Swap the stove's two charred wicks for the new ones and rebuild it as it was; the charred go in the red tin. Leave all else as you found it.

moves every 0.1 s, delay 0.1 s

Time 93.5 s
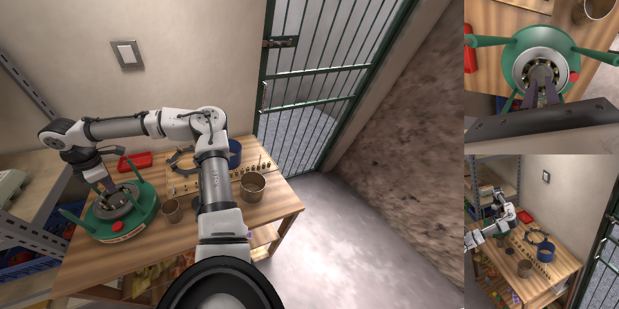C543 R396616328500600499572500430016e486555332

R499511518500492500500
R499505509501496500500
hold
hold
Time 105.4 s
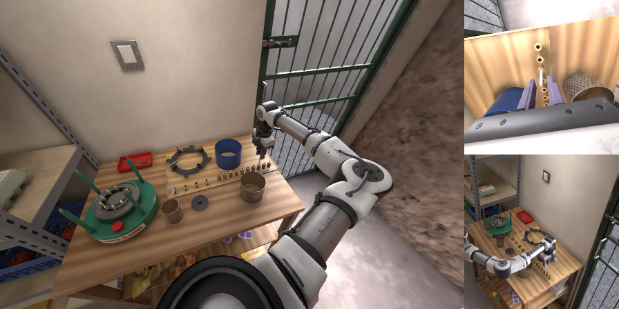C543 R533628383500600500541500409023e569569300

hold
R500500500500500500477
hold
hold
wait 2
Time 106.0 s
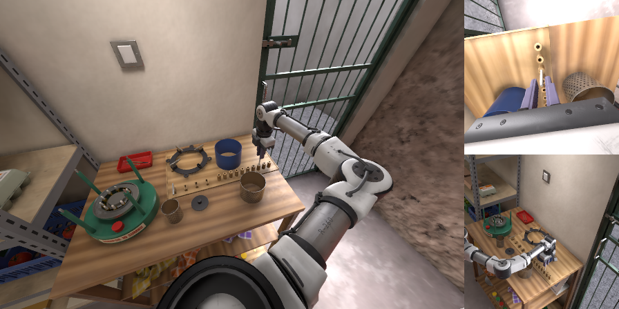C543 R533628383500600500541500409008e569569300

hold
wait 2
R500491500
R500480500
R500465500
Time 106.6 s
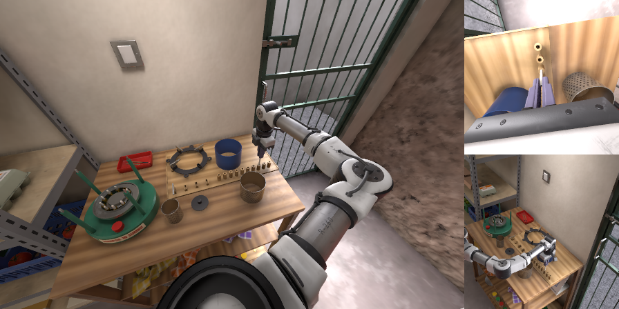C543 R533627383500600500541500409005e569569300

R499456500e496477499
R492450498e493473501
R483451495500499500500e492474501
R469464489500497500500e492481503
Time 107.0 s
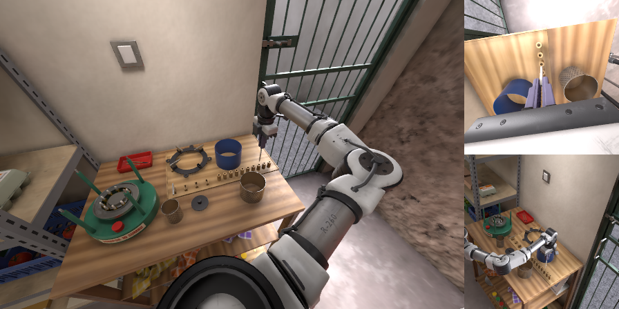C543 R532610383500600500541500409005e567561300

R456479485500495500500e492487505
R449492483499495500500e491493508
R447498483499495501500e490496510
R447500483500495501500e488495511
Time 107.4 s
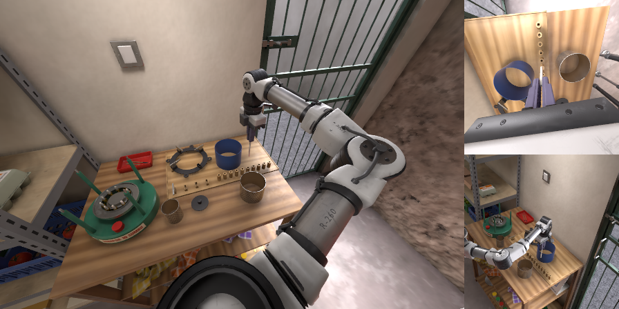C543 R516599377500600500546500411005e564554302

R447501482500494500500
R446501482500494500500
R446501482500495501500e482496516
R447501482500495501500e479495517
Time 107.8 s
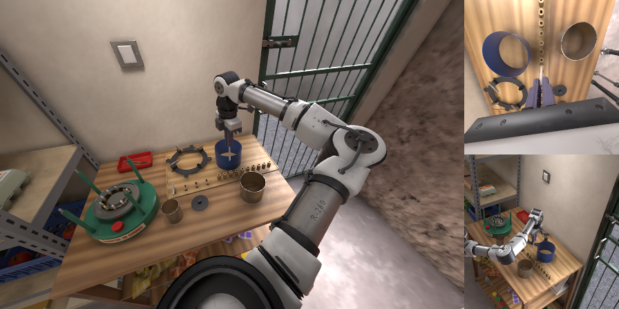C543 R494599369500600500553500415005e558553308

R447500482500495500500e476495518
R447500482500494500500e473496519
R447500482500494500500e471496519
R447501482500495501500e469496519
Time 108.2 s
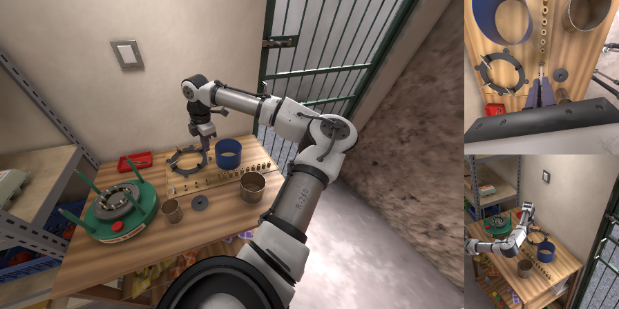C543 R472599362500600500559500419005e548550315

R447501482500495501500e465496519
R447501482500495501500e464497518
R447500482500494500500e461498517
R447500483500494500500e458497515
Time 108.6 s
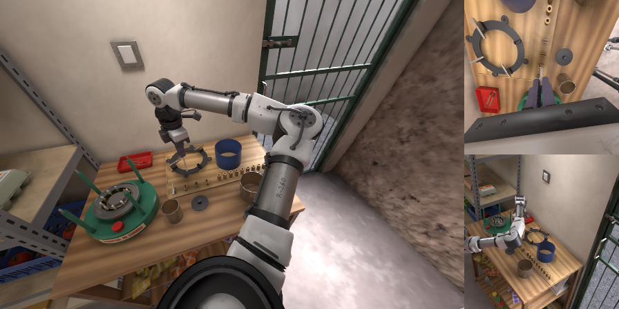C543 R450600354500600500565500424005e534549323

R447500482500495500500e457498513
R447500482500495501500e457498511
R447500482500495501500e454500510
R447501482500494501500e452500507
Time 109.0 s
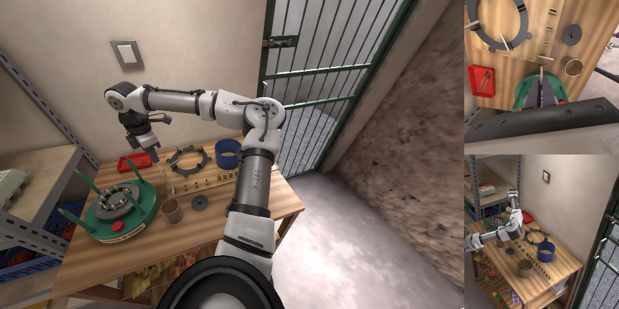C543 R428600346500600499571499429005e516548328

R447501482500494500500e451500504
R450501483500495500500
R454500484501496501500
R465501488500497501500
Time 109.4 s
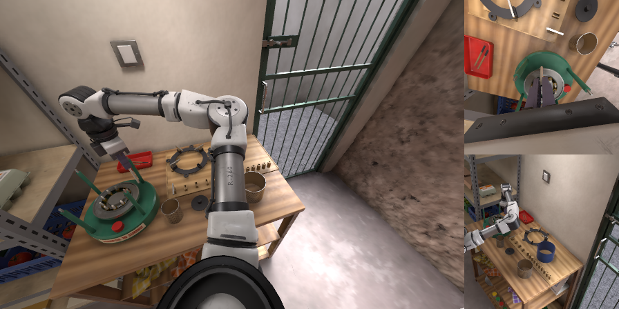C543 R406600339500600499576499435005e495548330

R476500492500497500500
R489500497
R496499499
hold
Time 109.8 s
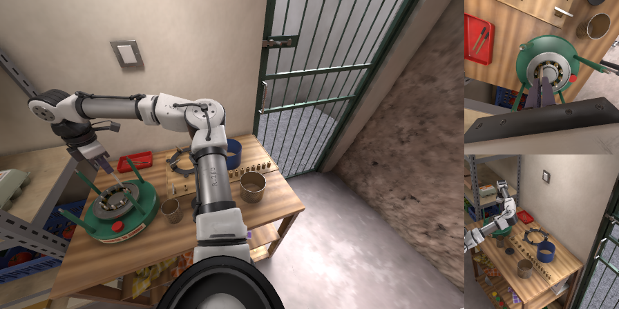C543 R395600335500600499579499438005e485550330

hold
R500501500
R500503500
R499505501
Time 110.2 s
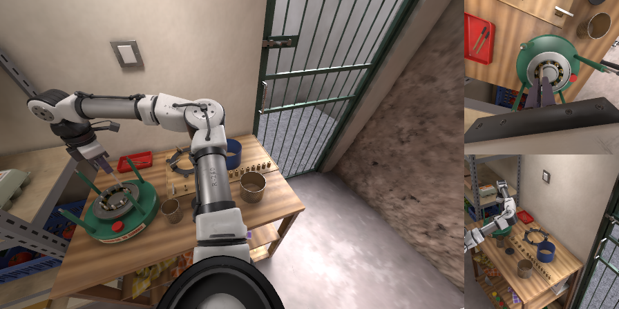C543 R395600335500600499579499438006e485550330

R499505501
R499505500e500500500
R499506500e501500500
R500506500e501500500
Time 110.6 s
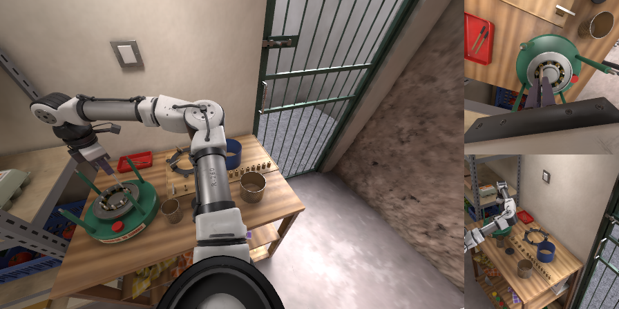C543 R395603335500600499579499438006e484550330

R500507500
R500506500
R500505500
hold
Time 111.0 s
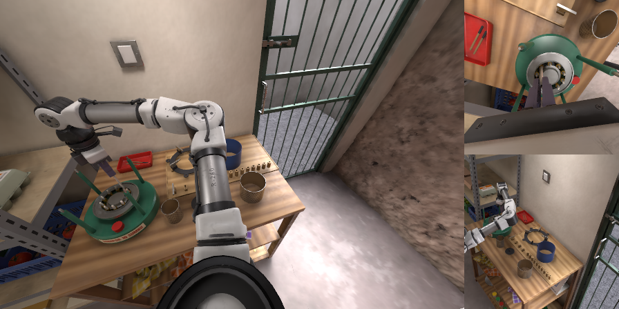C543 R394605335500600499579499438006e484551330

hold
R500500500
hold
R500503500
R500511500
R501520500
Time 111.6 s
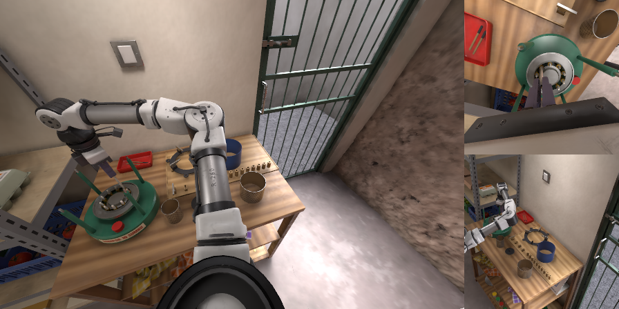C543 R394606335500600499579499438006e484551330

R501529500
R501534499e502514504
R501534499e501514504
R501530499e501513503
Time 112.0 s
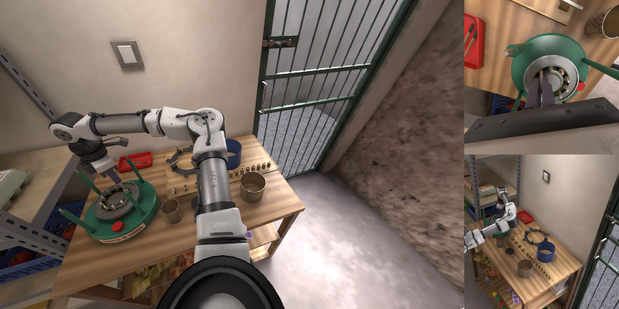C543 R395617335500600499579500438006e485557332

R500522499e500510502
R500514499
R500506499
hold
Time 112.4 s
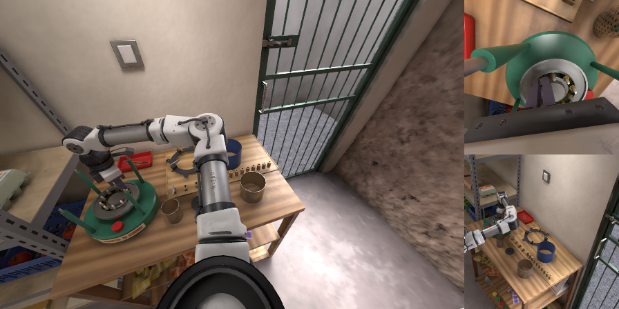C543 R395626335500600500579500438006e485561333

hold
R501500499500500500510
hold
hold
hold
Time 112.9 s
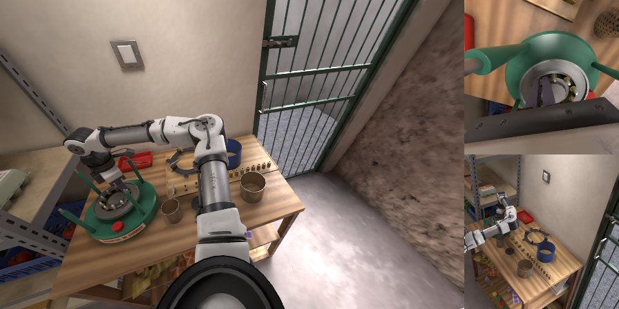C543 R395627335500600500579500438006e485561333

hold
hold
hold
hold
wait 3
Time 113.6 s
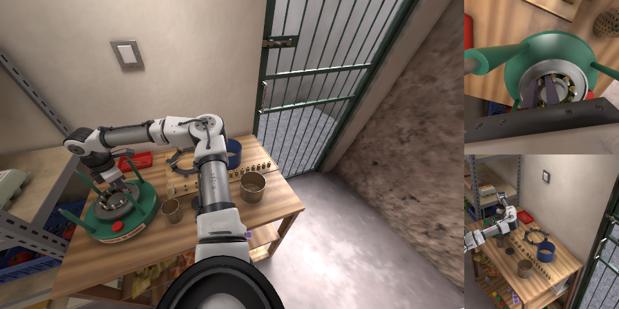C543 R395627335500600500579500438016e485561333

R500496500
R500491500
R500487500
R500487500
R500491500
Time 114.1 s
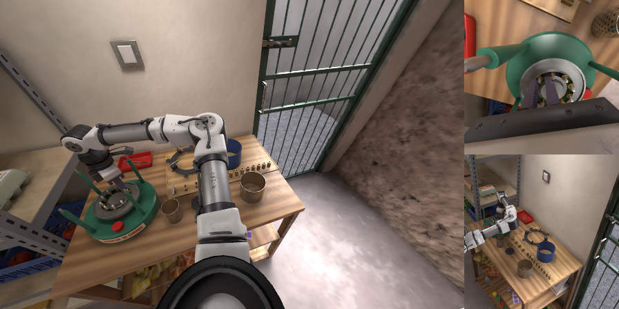C543 R395624335500600500579500438016e485560333

hold
hold
hold
R500492499500500500540
R503485499500499500540
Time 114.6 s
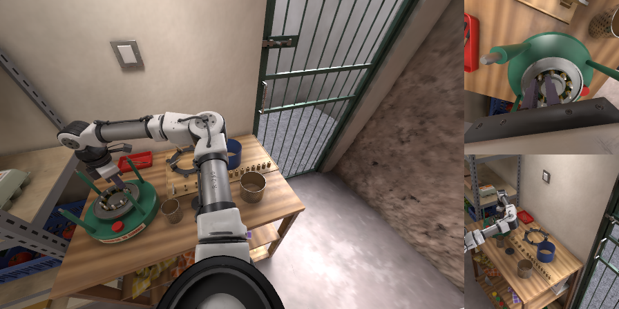C543 R395621335500600500579500438016e485559333

R515483495500495500540
R528488491500491500540e528490500
R539499488500487500540e539494501
R544508486499485500540e543501501
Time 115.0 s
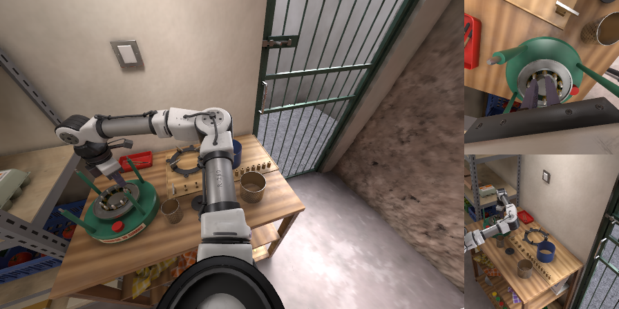C543 R401616333500600500582500443016e491556332

R546514485499485500540e545504499
R546515485499485499540
R547514485500484499531
R546514485500484500500
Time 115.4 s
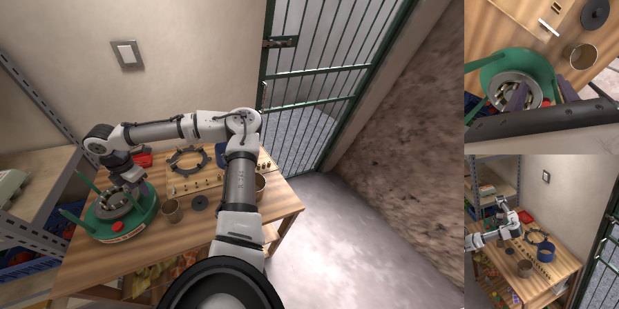C543 R420620327500600500593500462065e510556332

R544514486499486500500
R539512488499488499500e537506490
R529509491499491499500e527502491
R519506494500493499500
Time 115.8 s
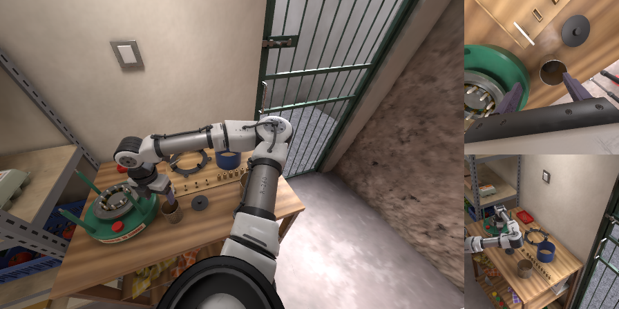C543 R438626321500600499598500482082e528560329

R509503497
R503501499
hold
hold
R500507501
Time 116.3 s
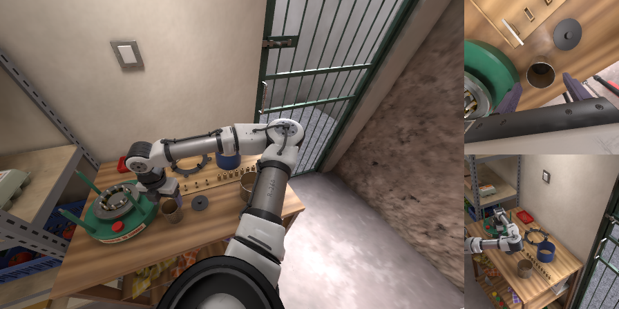C543 R443627320500600500599500489082e532561327

R500514502
R500519501
R500521501
R499520500
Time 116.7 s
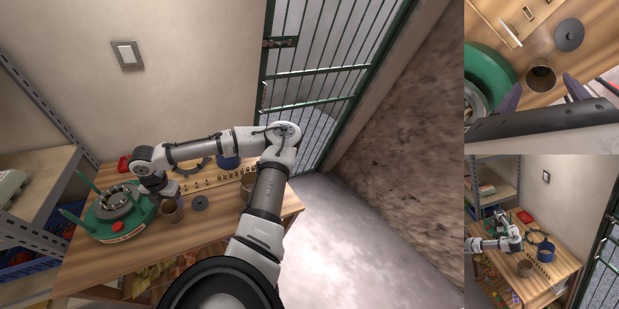C543 R443632320501600500599499488082e532563328

R500516500
R500509500
hold
hold
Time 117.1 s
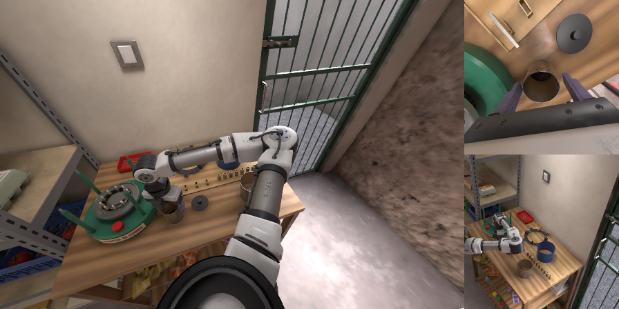C543 R443639320501600499599499488082e532567328

hold
R500499500500500500460
R500500500500500500460
R500500500500500500460
hold
R500500500500500500460
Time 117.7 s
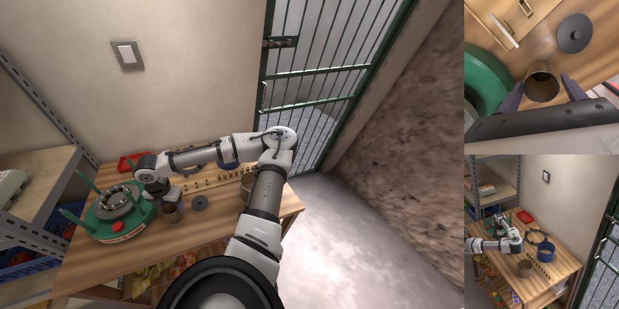C543 R443639320500600499599499488068e531567329

R500500500500500500490
R500500500500500500490
R500500500500500500490
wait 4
R500491500
R500480500e502486497
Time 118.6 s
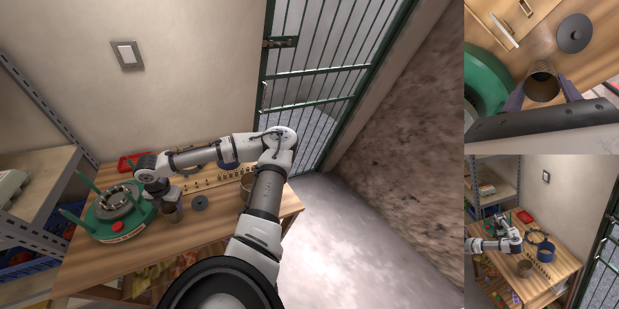C543 R443639320501600499599499488064e531567328

R500466500
R500456500
R500449500
R500446500e502475493
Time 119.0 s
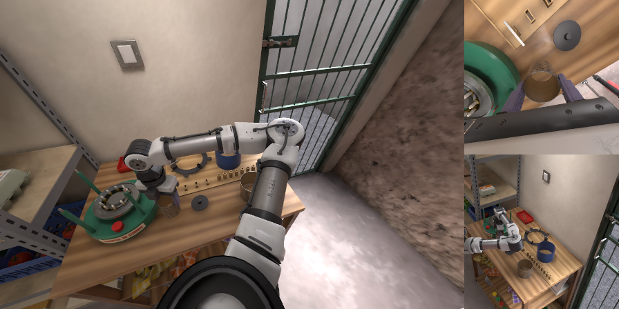C543 R443623320500600500599500488064e532560327

R500445500e500474492
R499445501e499474492
R495446501e494476494
R489447501e487476496
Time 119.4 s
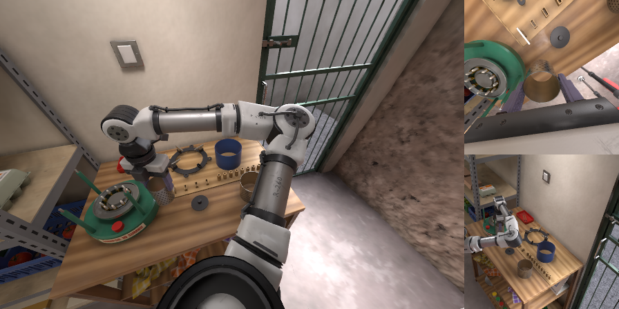C543 R442600320500600500599500489064e533550324

R478453501e475477500
R467460503e464479503
R456472504e453491510
R449485504e446503514
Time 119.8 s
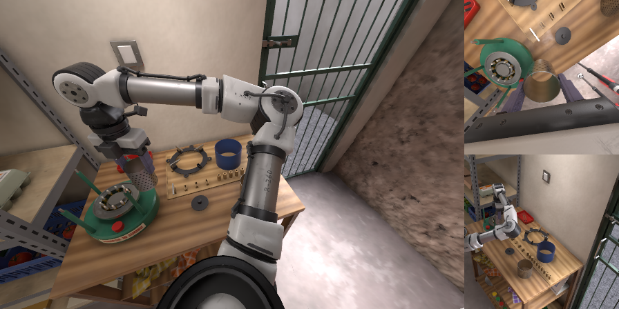C543 R432582321501600499599499489064e523540323

R446498504e445506512
R446506504e447504507
R448515504e452506504
R452525504e456510503
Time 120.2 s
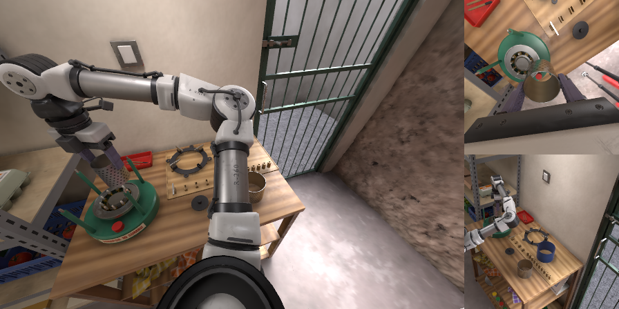C543 R410581322501600499599499489064e500541328

R460536504e466516504
R469544504e475521505
R481548502e486523506
R490547501e494522506
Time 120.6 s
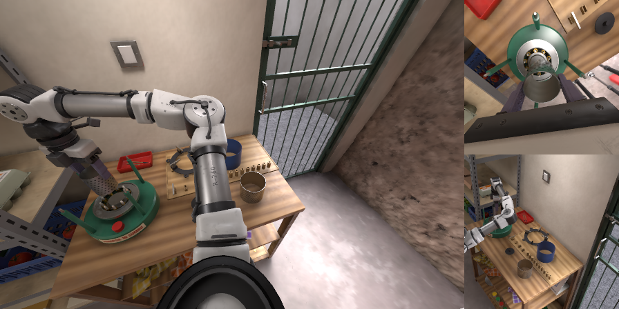C543 R395596324501600499599499489064e485547329

R496537500e499516505
R499525500
R501512500
hold
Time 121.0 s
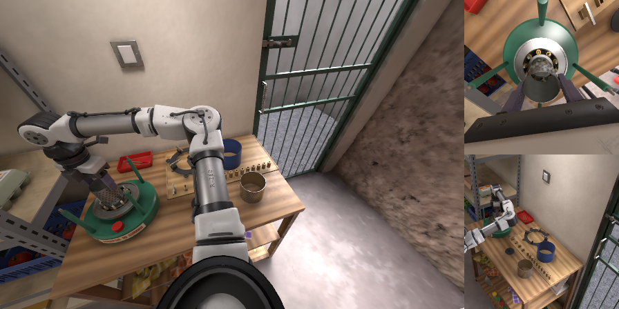C543 R393610324501600499599499489064e482554331

hold
hold
R500500501
R499502502
R499504503
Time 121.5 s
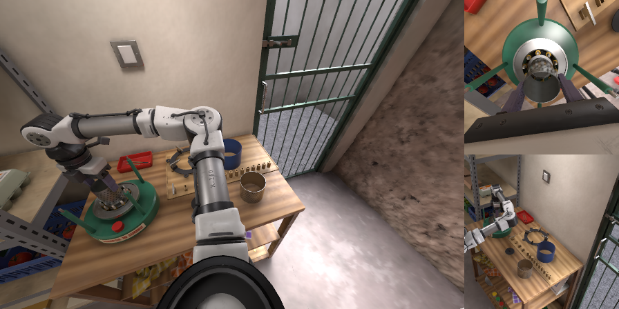C543 R393610324500600499599499489064e483555331

R499505502
R499505501
R500505501
R500506500
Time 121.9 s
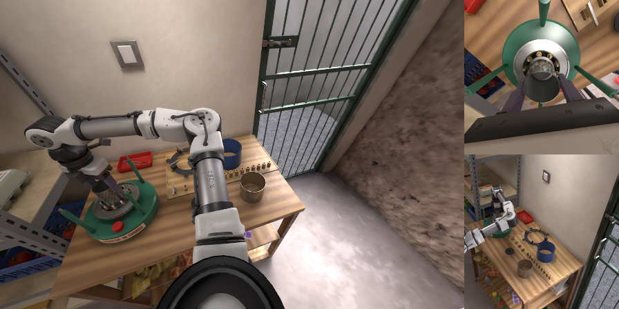C543 R393612325501600499599499489064e482556331

R500506500
R500506500
R500505500
hold
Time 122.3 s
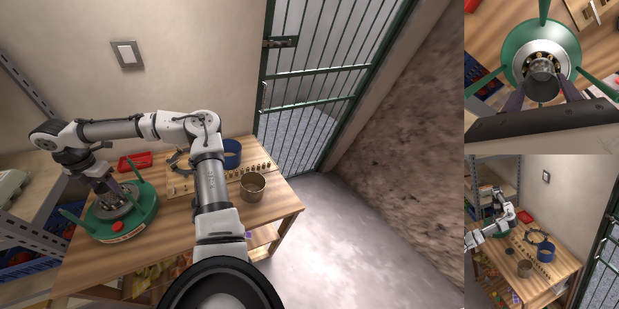C543 R393615325501600499599499489064e482557332

hold
R500500500500500500512
hold
hold
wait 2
